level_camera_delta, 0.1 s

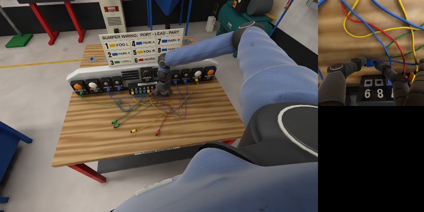R 35 867 763, 3 99 16, -100 3 2, 76, tips 0 -24 176, 15 127 155, -15 22 178. Base. Head -30 53. Camera 1752, 0 80 60, 100 0 0

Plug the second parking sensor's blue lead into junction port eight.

R499500500497507506501t500500500i500500500m500501500 B500500500
